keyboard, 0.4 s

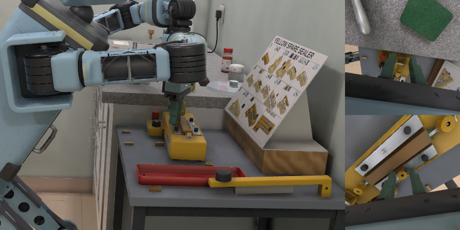R 47 450 1674, 0 100 0, -32 0 -95, 30. L 44 349 1909, 0 100 -1, 100 0 9, 29. Base. Camera 536, 2 25 97, 100 -9 0

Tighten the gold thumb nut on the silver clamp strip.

R> q50
